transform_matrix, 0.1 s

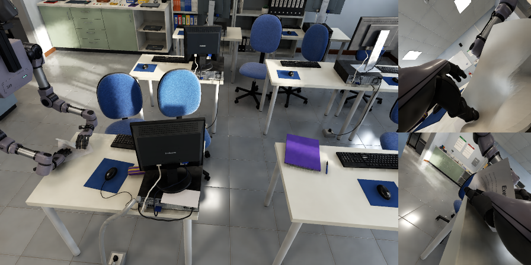R 241 -115 699, -6 39 -92, -13 91 39, 27, tips 55 104 74, 30 143 97, 5 150 106, -20 144 97, -44 121 85. L 361 -18 787, 12 -70 -71, -12 70 -71, 81, tips 15 0 125, 25 -96 126, 5 -96 125, -15 -96 122, -38 -94 107. Base. Camera 1368 -1110 1979, -13 76 -64, 98 18 2
right matrix: -0.989 -0.133 -0.061 0.241 -0.146 0.911 0.385 -0.115 0.004 0.390 -0.921 0.699; gripper: 0.027; thumb: 0.055 0.104 0.074; index: 0.030 0.143 0.097; middle: 0.005 0.150 0.106; ring: -0.020 0.144 0.097; little: -0.044 0.121 0.085
left matrix: -0.985 -0.125 0.122 0.361 -0.175 0.697 -0.696 -0.018 0.002 -0.707 -0.708 0.787; gripper: 0.081; thumb: 0.015 0.000 0.125; index: 0.025 -0.096 0.126; middle: 0.005 -0.096 0.125; ring: -0.015 -0.096 0.122; little: -0.038 -0.094 0.107
base: 0.000 0.000 0.000

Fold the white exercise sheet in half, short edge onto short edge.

right matrix: -0.989 -0.133 -0.062 0.251 -0.147 0.911 0.384 -0.153 0.006 0.389 -0.921 0.701; gripper: 0.028; thumb: 0.056 0.104 0.074; middle: 0.005 0.153 0.102; little: -0.044 0.122 0.086
left matrix: -0.985 -0.120 0.124 0.360 -0.172 0.695 -0.698 -0.018 -0.003 -0.709 -0.706 0.784; gripper: 0.094; thumb: 0.011 0.013 0.122; little: -0.038 -0.095 0.107
